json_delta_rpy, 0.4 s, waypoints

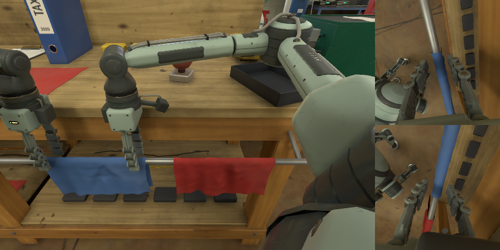R 475 -215 759, 0 0 -100, 71 -70 0, 44. L 634 -57 759, 5 5 -100, 70 -71 0, 44. Camera 130 -62 1108, 58 -58 -57, -70 -71 0

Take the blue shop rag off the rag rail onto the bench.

{"right": {"position": {"x": 0.4, "y": 0.4, "z": 0.0}, "grip": 0.03}, "left": {"position": {"x": 0.0, "y": 0.1, "z": 0.0}, "grip": 0.04}}
